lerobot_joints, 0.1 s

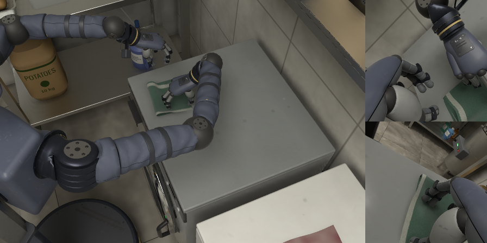R joints 70 43 -77 60 117 -93 -106, 538 -278 19, -3 6 -100, -50 86 7, 61, tips 15 9 124, 24 84 125, 7 85 125, -10 41 66, -21 39 59. L joints 90 2 -91 70 76 -45 20, 597 -180 150, 9 -11 -99, -58 81 -14, 28, tips 15 -25 124, 24 -68 126, 6 -68 125, -10 -40 66, -21 -39 60. Torso joints 686. Camera -197 -629 1136, 50 23 -84, 39 -92 -2
{"right_j1.pos": 69.7, "right_j2.pos": 43.3, "right_j3.pos": -76.5, "right_j4.pos": 60.0, "right_j5.pos": 117.0, "right_j6.pos": -93.2, "right_j7.pos": -106.0, "right_grip.pos": 63, "right_thumb_x.pos": 15.2, "right_thumb_y.pos": 8.7, "right_thumb_z.pos": 124.0, "right_index_x.pos": 24.0, "right_index_y.pos": 84.4, "right_index_z.pos": 125.2, "right_middle_x.pos": 6.6, "right_middle_y.pos": 84.5, "right_middle_z.pos": 124.9, "right_ring_x.pos": -9.7, "right_ring_y.pos": 40.7, "right_ring_z.pos": 65.8, "right_little_x.pos": -21.3, "right_little_y.pos": 39.3, "right_little_z.pos": 59.2, "left_j1.pos": 90.0, "left_j2.pos": 1.8, "left_j3.pos": -91.5, "left_j4.pos": 70.4, "left_j5.pos": 76.1, "left_j6.pos": -45.4, "left_j7.pos": 20.2, "left_grip.pos": 30, "left_thumb_x.pos": 14.8, "left_thumb_y.pos": -24.9, "left_thumb_z.pos": 124.4, "left_index_x.pos": 23.6, "left_index_y.pos": -68.3, "left_index_z.pos": 125.9, "left_middle_x.pos": 6.3, "left_middle_y.pos": -68.2, "left_middle_z.pos": 125.4, "left_ring_x.pos": -9.7, "left_ring_y.pos": -40.4, "left_ring_z.pos": 66.2, "left_little_x.pos": -21.3, "left_little_y.pos": -39.0, "left_little_z.pos": 59.7, "t1.pos": 686.2}

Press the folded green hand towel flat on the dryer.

{"right_j1.pos": 69.4, "right_j2.pos": 43.8, "right_j3.pos": -76.4, "right_j4.pos": 61.8, "right_j5.pos": 117.1, "right_j6.pos": -92.6, "right_j7.pos": -105.0, "right_grip.pos": 63, "right_thumb_x.pos": 15.2, "right_thumb_y.pos": 9.3, "right_thumb_z.pos": 124.0, "right_index_x.pos": 24.0, "right_index_y.pos": 84.6, "right_index_z.pos": 125.2, "right_middle_x.pos": 6.6, "right_middle_y.pos": 84.6, "right_middle_z.pos": 124.9, "right_ring_x.pos": -9.7, "right_ring_y.pos": 40.8, "right_ring_z.pos": 65.5, "right_little_x.pos": -20.8, "right_little_y.pos": 39.5, "right_little_z.pos": 58.5, "left_j1.pos": 90.0, "left_j2.pos": 1.8, "left_j3.pos": -91.5, "left_j4.pos": 70.4, "left_j5.pos": 76.1, "left_j6.pos": -45.4, "left_j7.pos": 20.1, "left_grip.pos": 30, "left_thumb_x.pos": 14.8, "left_thumb_y.pos": -25.4, "left_thumb_z.pos": 124.6, "left_index_x.pos": 23.6, "left_index_y.pos": -68.3, "left_index_z.pos": 125.9, "left_middle_x.pos": 6.4, "left_middle_y.pos": -68.2, "left_middle_z.pos": 125.7, "left_ring_x.pos": -9.8, "left_ring_y.pos": -40.0, "left_ring_z.pos": 65.4, "left_little_x.pos": -20.9, "left_little_y.pos": -39.1, "left_little_z.pos": 59.0, "t1.pos": 686.1}
